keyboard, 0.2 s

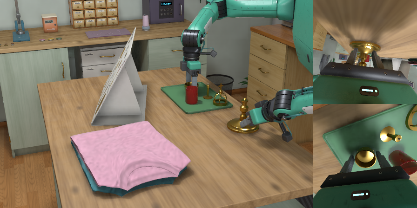R 136 614 1680, 0 100 1, 21 1 -98, 70. L 307 613 1312, -34 61 72, -91 0 -42, 45. Camera 646, -1 38 92, 100 2 0

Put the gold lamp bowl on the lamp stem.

R> s1 x6 L> x1
